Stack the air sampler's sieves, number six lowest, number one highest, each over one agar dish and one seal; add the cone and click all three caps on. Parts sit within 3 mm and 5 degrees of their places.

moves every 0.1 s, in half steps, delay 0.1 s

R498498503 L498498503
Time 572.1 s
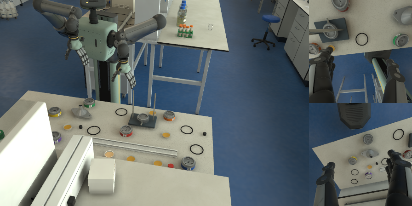C535 R386705646500600501594500465126t500425645i523574647m500574647r477574647e326633691 L464732626500600500407500536126t500576645i523426647m500426647r477426647e517644676

R498496503 L498494503
R499488504e502490497 L500486503e498488499
R499478504e502478497 L500476503e500478497
R499468504e502468497 L498466503e498468496
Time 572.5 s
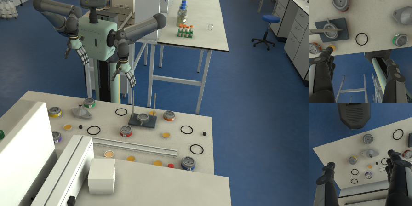C535 R386703646500600501594500465126t500425645i523574647m500574647r477574647e327630691 L464730626500600500407500536126t500576645i523426647m500426647r477426647e517641676

R498458503e503462500 L498458503e497460498
R498448503e506456502 L498448503e497454500
R499450504e506456502 L499450504e497456500
R500454503e506458499 L500454503e498458499
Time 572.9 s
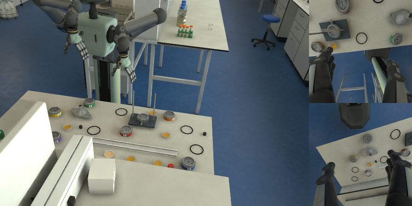C535 R386692646500600501594500465126t500425645i523574647m500574647r477574647e327621691 L464719626500600500407500536126t500576645i523426647m500426647r477426647e517632676

R499458502e504460498 L500456503e498458499
R499460502e502462497 L499460502e498460496
R498460503e501462498 L498460503e498460496
R499456504e503460500 L498456503e498460499
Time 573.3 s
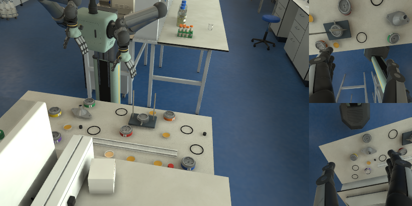C535 R386683646500600501594500465126t500425645i523574647m500574647r477574647e327612691 L464711626500600500407500536126t500576645i523426647m500426647r477426647e517623676

R499458504e503460500 L499458504e498460499
R499462504e502462497 L499462504e498462496
R498462503e502462497 L500460503e498462496
R499458502e502460497 L499456502e498458496
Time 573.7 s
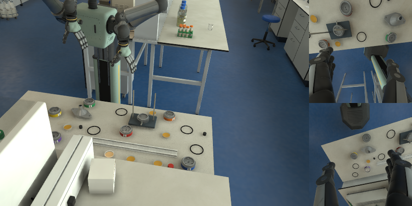C535 R386675646500600501594500465126t500425645i523574647m500574647r477574647e327603691 L464702626500600500407500536126t500576645i523426647m500426647r477426647e517614676

R499458502e502460497 L498458503e498458496
R499458504e501460498 L498458503e498458499
R498460506e501462498 L499458504e500460497
R499456504e503460500 L499456504e500460497
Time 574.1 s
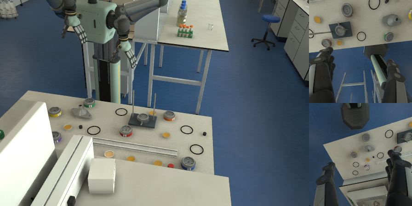C535 R386666646500600501594500465126t500425645i523574647m500574647r477574647e327594691 L464693626500600500407500536126t500576645i523426647m500426647r477426647e517605676

R498458503e504460498 L499458504e498458496
R498460503e502460497 L499458502e498458496
R498462503e501462496 L499462502e499460494
R499472504e498468493 L498472503e501466493
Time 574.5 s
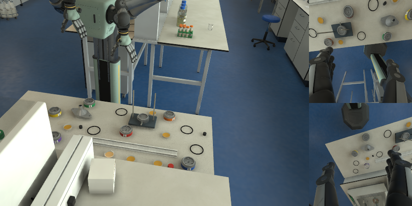C535 R386656646500600501594500465126t500425645i523574647m500574647r477574647e327585691 L464683626500600500407500536126t500576645i523426647m500426647r477426647e517596676

R499484504e499480494 L499482504e499478494
hold
hold
hold
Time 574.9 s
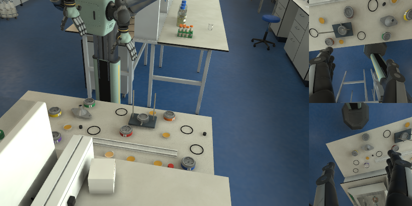C535 R386655646500600501594500465126t500425645i523574647m500574647r477574647e326583690 L464682626500600500407500536126t500576645i523426647m500426647r477426647e517593676

L498496503
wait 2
L500498503
L503498502499496502500
L506498502499492502500
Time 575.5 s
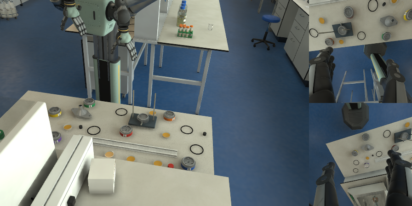C535 R386655646500600501594500465126t500425645i523574647m500574647r477574647e326583691 L464682626500600500406500535126t500576645i523426647m500426647r477426647e518594676

L510498500500490503500
L513500500499486504500e511508509
L514500498498482506500e513510513
L517502498499480507500e517516514
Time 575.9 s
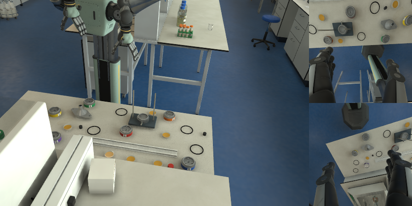C535 R386655646500600501594500465126t500425645i523574647m500574647r477574647e326583690 L467683625496600499403497525126t500576645i523426647m500426647r477426647e521596678

L518504499499478507500e519520512
L520506498499476507500e522524515
L520510498500474510500e522528515
L520512498501470511500
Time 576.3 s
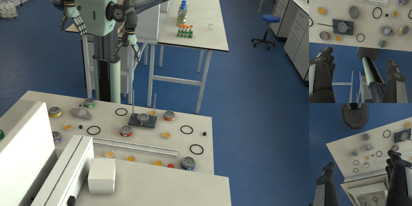C535 R386655646500600501594500465126t500425645i523574647m500574647r477574647e326583691 L471685624490599498401490507126t500576645i523426647m500426647r477426647e526602682

L520514498503468512500
L517518498504468514500
L514522498504468514500
L508526499506470512500e520548503
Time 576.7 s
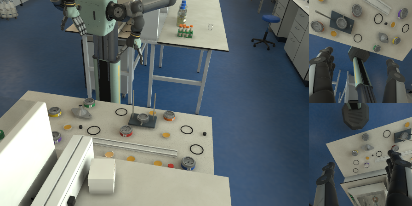C535 R386655646500600501594500465126t500425645i523574647m500574647r477574647e326583691 L475689622479598497404479482126t500576645i523426647m500426647r477426647e531610686

L504530498507470513500e520556498
L498532499510468516500e518558496
L492534497512470514500e515556491
L485536496513472513500e511554486
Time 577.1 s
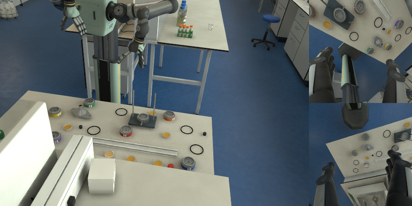C535 R386655646500600501594500465126t500425645i523574647m500574647r477574647e326583691 L474696621469595499413471459126t500576645i523426647m500426647r477426647e535622686

L480538497513472513500e508558483
L474536495514474511500e504560475
L469536494515476510500e499556469
L465534493515478510500e495548468
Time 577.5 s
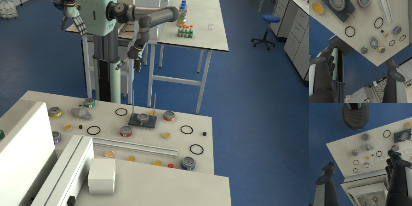C535 R386655646500600501594500465126t500425645i523574647m500574647r477574647e326583690 L469705619461592502427470439126t500576645i523426647m500426647r477426647e536634681

L461532492515480507500e488542463
L459530491515482504500e485536455
L458528492514484501500
L459524491514486498500
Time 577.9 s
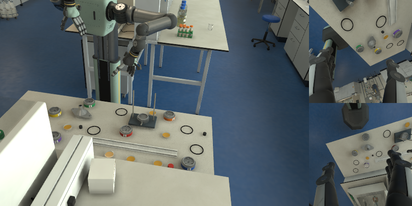C535 R386655646500600501594500465126t500425645i523574647m500574647r477574647e326583691 L460711617457590507437475426126t500576645i523426647m500426647r477426647e534642673

L462524490514486496500
L466518488513486493500e476514453
Re504502495 L469514488512486491500e473496453
L474510485509486489500e472490458
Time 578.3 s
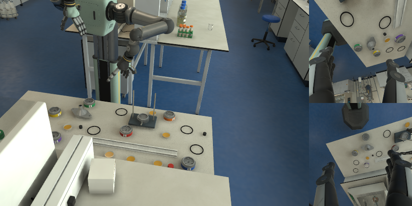C535 R386655645500600501594500465126t500425645i523574647m500574647r477574647e326583690 L453716614460591512444486418126t500576645i523426647m500426647r477426647e528645663

L478508483507486485500e469486455
L485504483505488484500e469482458
L491500483502488484500e472476465
L496498482502486484500e469472468
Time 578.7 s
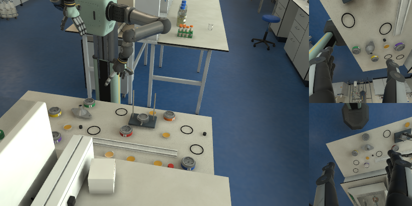C535 R386655646500600501594500465126t500425645i523574647m500574647r477574647e326583690 L450718609469594512452496413126t500576645i523426647m500426647r477426647e522641654

L503496480501486483500e472470471
L509492479499486482500e473468473
L512488479498486483500e475466477
L515488478496486482500e481466482
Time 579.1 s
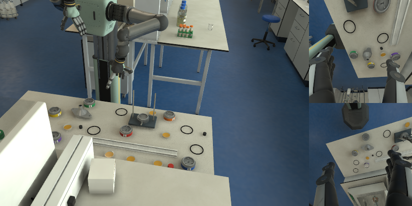C535 R386655646500600501594500465126t500425645i523574647m500574647r477574647e326583690 L452717604480597510462501408126t500576645i523426647m500426647r477426647e517634649

L519486479495486483500e477466484
L520484480495486483500e483470489
L521482483496486486500e480470490
L520482485496488486500e483470492
